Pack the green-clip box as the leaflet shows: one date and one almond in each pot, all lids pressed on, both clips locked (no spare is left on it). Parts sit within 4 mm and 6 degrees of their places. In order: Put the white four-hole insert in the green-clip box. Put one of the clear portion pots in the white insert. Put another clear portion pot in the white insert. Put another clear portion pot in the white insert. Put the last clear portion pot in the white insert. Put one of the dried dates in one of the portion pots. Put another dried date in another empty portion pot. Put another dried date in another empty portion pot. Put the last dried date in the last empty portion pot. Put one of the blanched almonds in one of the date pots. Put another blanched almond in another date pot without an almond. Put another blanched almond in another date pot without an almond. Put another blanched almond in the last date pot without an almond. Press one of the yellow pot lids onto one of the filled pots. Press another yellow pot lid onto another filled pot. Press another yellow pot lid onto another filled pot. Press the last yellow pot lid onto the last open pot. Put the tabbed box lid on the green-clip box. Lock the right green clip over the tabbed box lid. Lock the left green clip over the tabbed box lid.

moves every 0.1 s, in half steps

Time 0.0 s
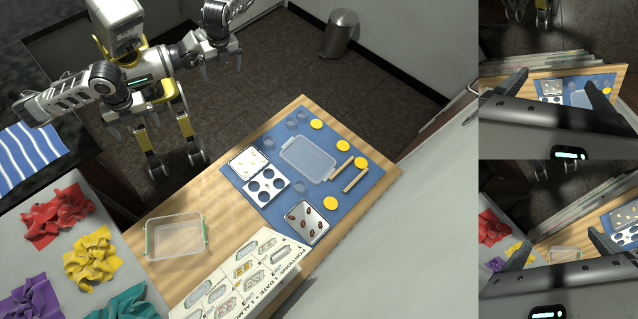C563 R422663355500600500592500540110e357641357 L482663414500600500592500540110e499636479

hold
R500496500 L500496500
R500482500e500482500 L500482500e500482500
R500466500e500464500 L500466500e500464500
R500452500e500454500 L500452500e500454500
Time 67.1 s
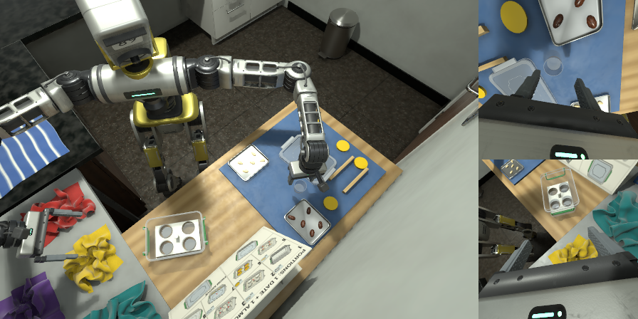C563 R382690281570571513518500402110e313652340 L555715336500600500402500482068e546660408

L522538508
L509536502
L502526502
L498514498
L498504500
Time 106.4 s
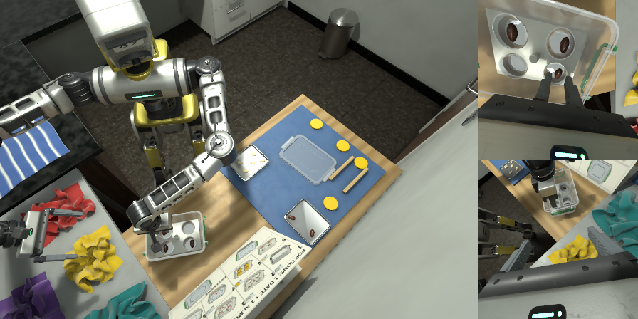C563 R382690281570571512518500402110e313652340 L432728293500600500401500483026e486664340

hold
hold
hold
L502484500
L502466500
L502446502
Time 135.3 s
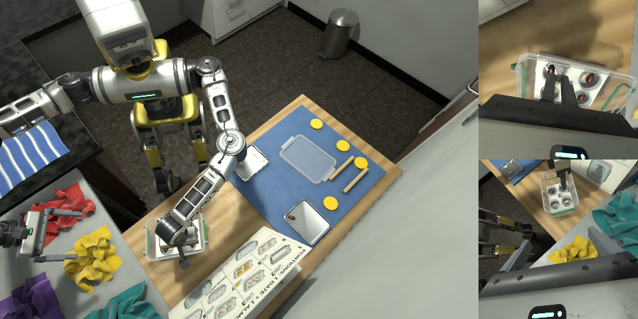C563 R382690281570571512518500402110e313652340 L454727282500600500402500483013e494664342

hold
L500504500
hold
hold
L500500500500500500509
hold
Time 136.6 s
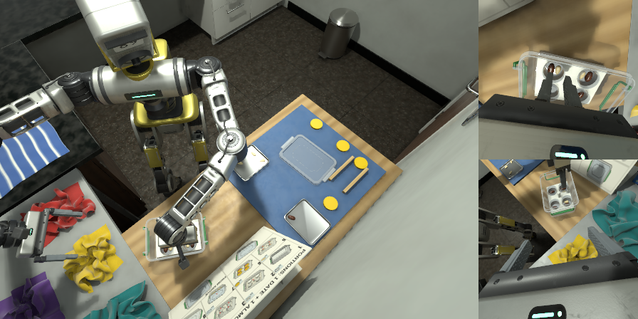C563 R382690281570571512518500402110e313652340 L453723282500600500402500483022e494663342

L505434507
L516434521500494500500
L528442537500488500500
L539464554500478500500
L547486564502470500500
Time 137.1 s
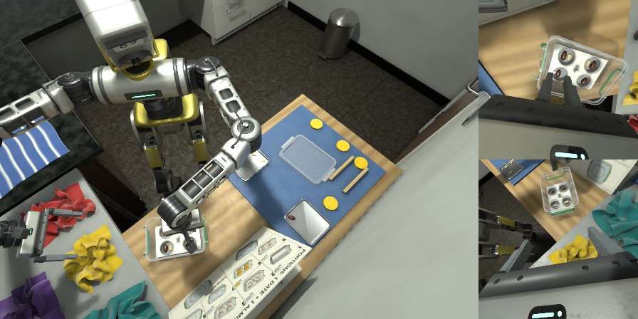C563 R382690281570570512518500402110e313652340 L460709292500600499404500471022e504655346

L553498573502466500500e579488548
L558502578502468500500
L559504582502468500500
L559506582502468500500
L557506583500466500500
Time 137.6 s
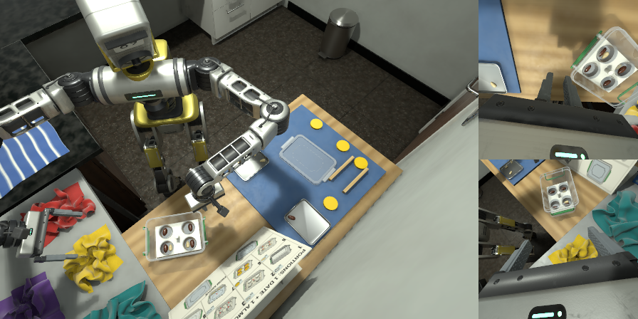C563 R382690281570570512518500402110e313653340 L475710313500600500417500444022e525654361

L557506583500466500500
L553508583502468502500
L549512586502468502500
L544516587502468500500
L540520588502468500500
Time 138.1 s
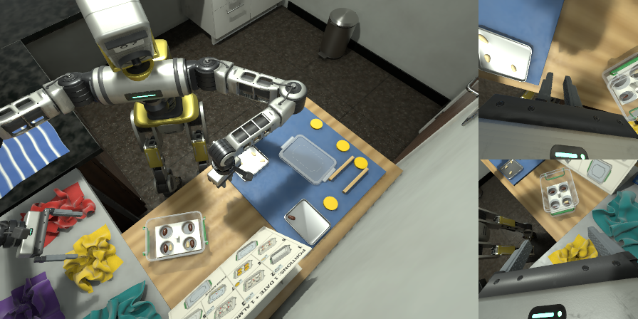C563 R382690281570570512518500402110e313653340 L488713335500600499437500422022e540656383

L540520588502468500500
L539518586502468500500
L533518577502470500500
L527520566502472500500
L521526555502480500500
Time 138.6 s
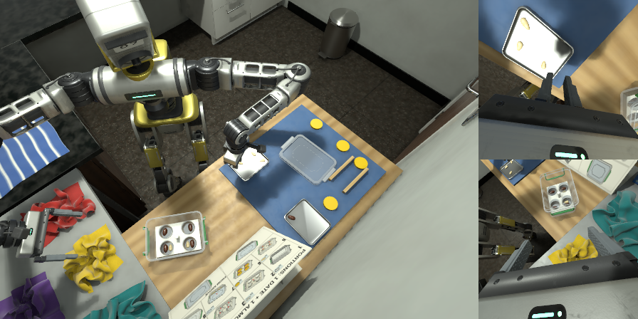C563 R382690281570570512518500402110e313653340 L497718356500600500461500408022e546661406

L515532546500490500500
L509536535
L505536524
L503532516
L500524510
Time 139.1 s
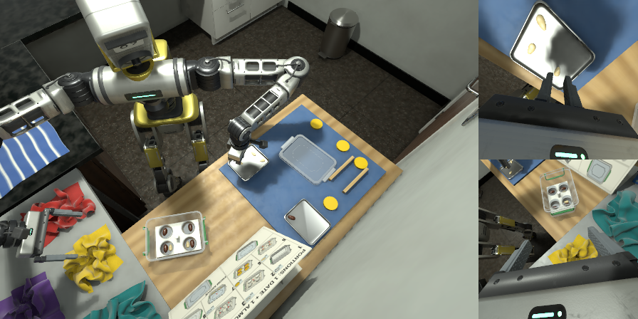C563 R382690281570571512518500402110e313653340 L499727363500600500463500407022e546663416

L499512506
hold
L500500500
hold
Re500492500 L500502500e501490496
L500510500
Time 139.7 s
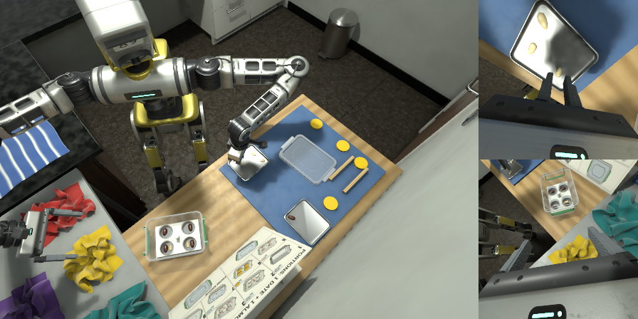C563 R382690281570571512518500402110e313652340 L499728363500600500463500407022e546663417

L500520498
L500526500
L502524500
L500518500
L500514500
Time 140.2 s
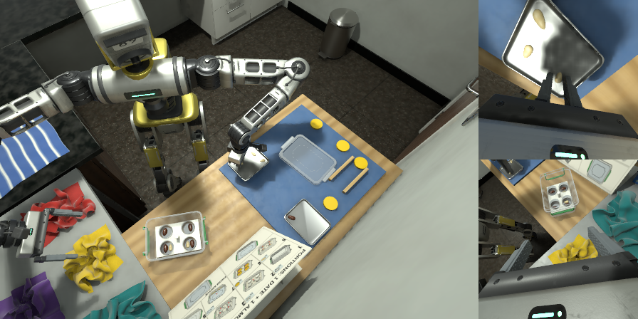C563 R382690281570571512518500402110e313652340 L499734363500600500463500407022e546663415

hold
hold
hold
L500500500500500500497
hold
L500500500500500500497
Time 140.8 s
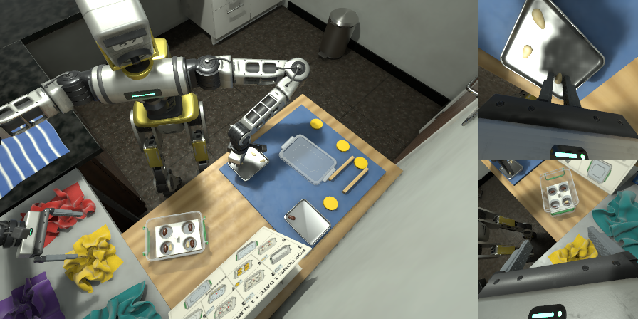C563 R382690281570571512518500402110e313652340 L499734363500600500463500407019e546663415

hold
L500500500500500500497
hold
L500500500500500500497
hold
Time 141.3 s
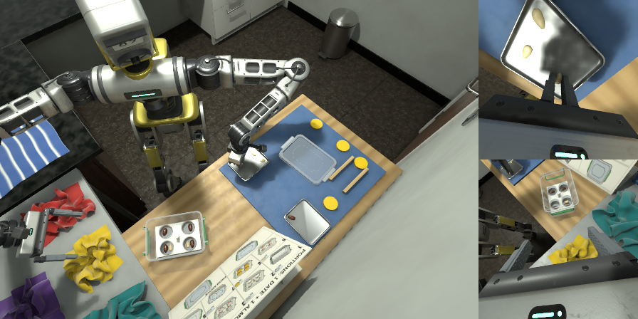C563 R382690281570571512518500402110e313652340 L499734363500600500463500407013e546663415

hold
L500500500500500500497
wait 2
L503484495
L504466489
L502448481
L499440472
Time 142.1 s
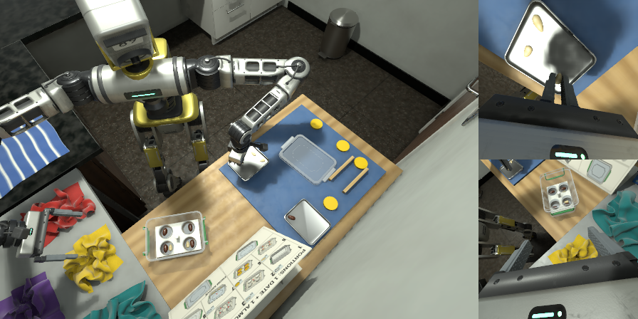C563 R382690281570571512518500402110e313652340 L499728361500600500463500407013e546662415

L487442456502510500500
L476452441502522500500
L469462427500528500500
L463470417500530500500
L458474412500530500500
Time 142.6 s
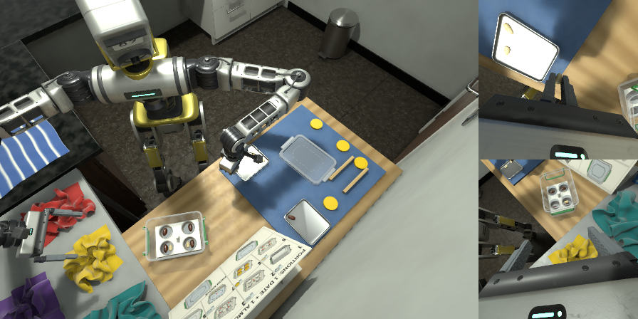C563 R382690281570571512518500402110e313652340 L493716345500600501447501415013e544659395

L456474413498530500500
L453474415498530500500e460480410
L449476418500530500500
L440482424500532500500
L429490430498532500500
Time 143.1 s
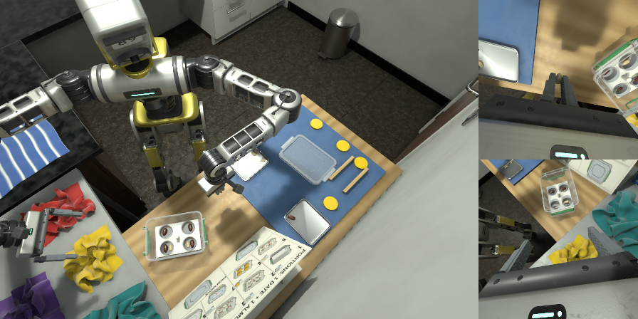C563 R382690281570571512518500402110e313651340 L480709323500600501425501434013e533655371

L421494438498530500500
L418498445498530500500
L416498447498530500500
L416498447498528500500
L416498447500528500500
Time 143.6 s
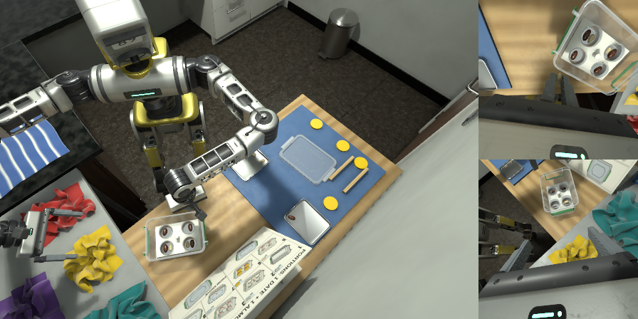C563 R382690281570571512518500402110e313651340 L458708307501600500410501457013e514654352

L418498447500528500500
L421502448498530500500
L428508453498530500500
L444530464498522502500
L460550475498510502500
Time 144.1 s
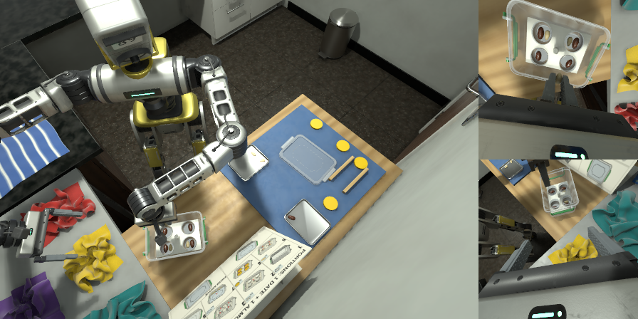C563 R382690281570571512518500402110e313651340 L438711295500600501402500481013e493656342

L481562485
L495560493
L500552500500500500500
L500542500
L500532500
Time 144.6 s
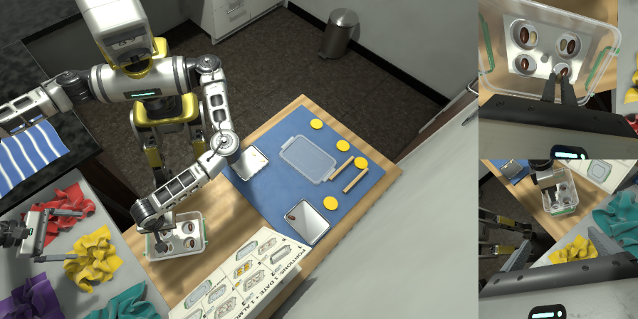C563 R382690281570571512518500402110e313651340 L436725293500600501402500482013e489663341

L502522500
L502512500
hold
hold
hold
L500498500500500500510
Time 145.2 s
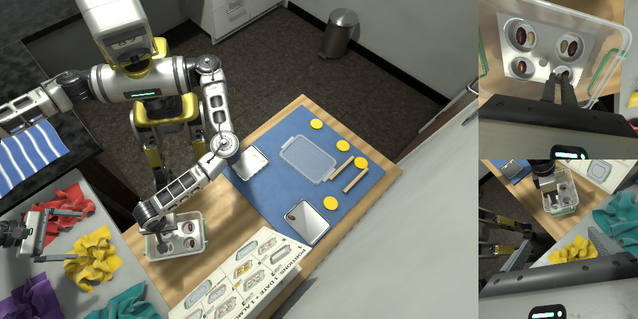C563 R382690281570571512518500402110e313651340 L436728293500600500402500482013e489665341

hold
hold
hold
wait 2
L500484500
L500464502
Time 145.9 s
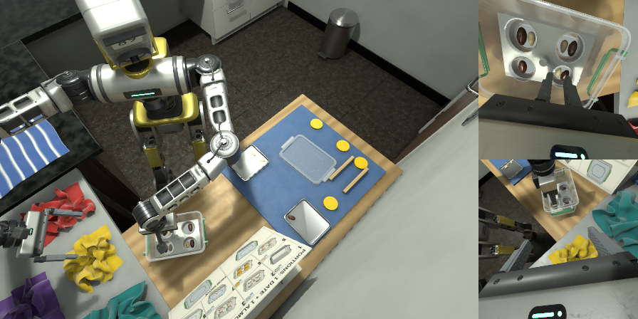C563 R382690281570571512518500402110e313651340 L436727293500600500402500482023e489664341

L500442502
L507430505500500500503
L530432519500494500500e537456511
L554444534500488500497
L574466547500484500500
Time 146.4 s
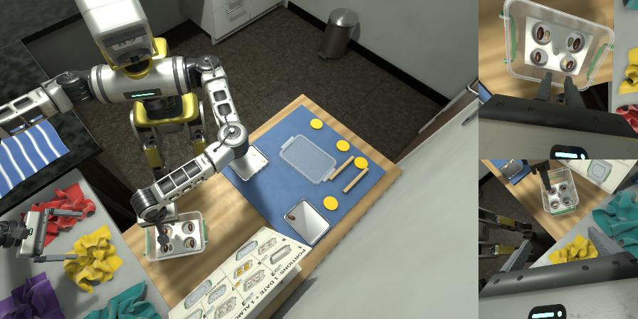C563 R382690281570570512518500402110e313651340 L442711297500600500402500478021e497655343

L583488551500482500500
L586500553502482500500
L586502555502482500500
L586504555502480500500
L588504554500480500500
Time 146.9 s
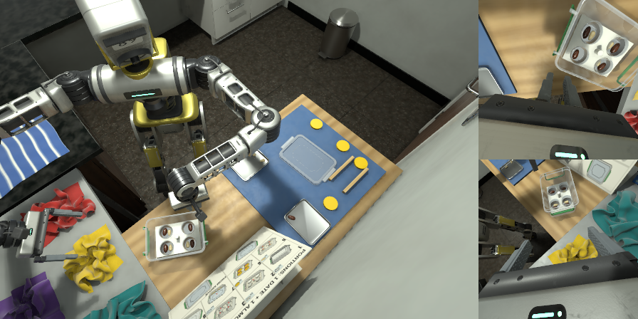C563 R382690281570570512518500402110e313651340 L464709311500600500407500462021e520654357

L586504556502482500500
L583504559502482500500
L578506566502482500500
L571510572500484500500
L564512579502484500500
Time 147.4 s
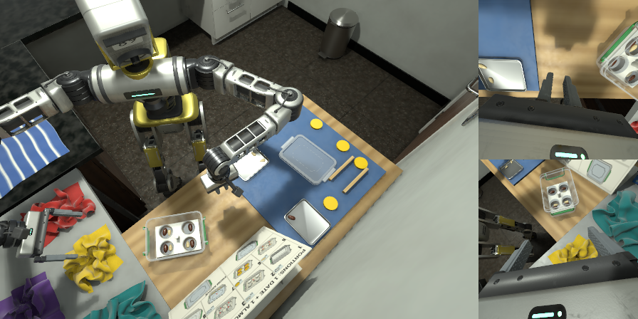C563 R382690281570570512518500402110e313651340 L485711328500600499415499447021e537656378

L557514585502484500500
L555514585502486500500
L553514585500486500500
L555514585502486500500
L555514585502486498500
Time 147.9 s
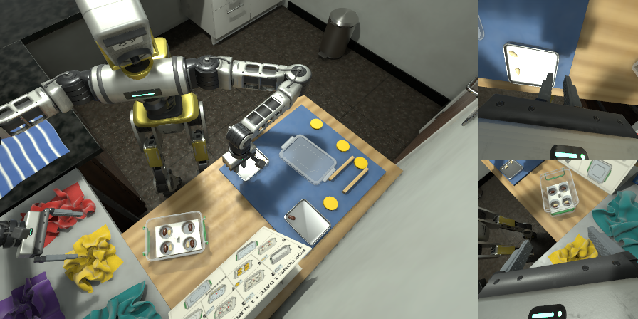C563 R382690281570570512518500402110e313651340 L500714350500600500423499436021e546660406

L553516581502484498500
L548518576500484500500
L539522566500488500500
L529530555502494500500e482508577
L516536540502498500500
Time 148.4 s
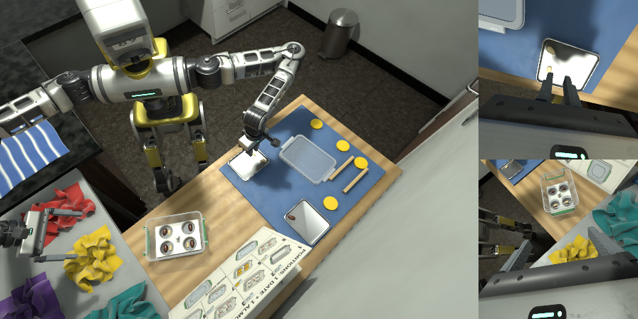C563 R382690281570570512518500402110e313652340 L512720369500600500431500428021e544661434

L507538525
L503532516
L500524512
L499512506
L498504502
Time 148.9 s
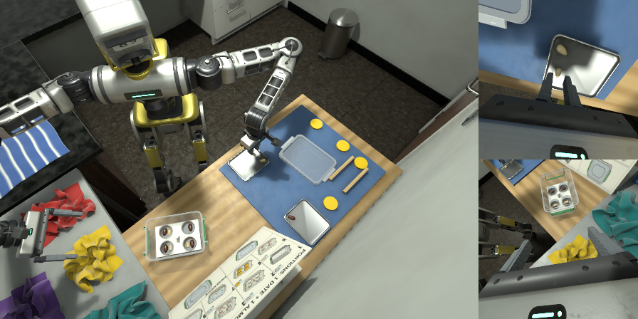C563 R382690281570571512518500402110e313652340 L513727374500600500431500428021e542661438

hold
hold
L502510498
L502520498
L502526500
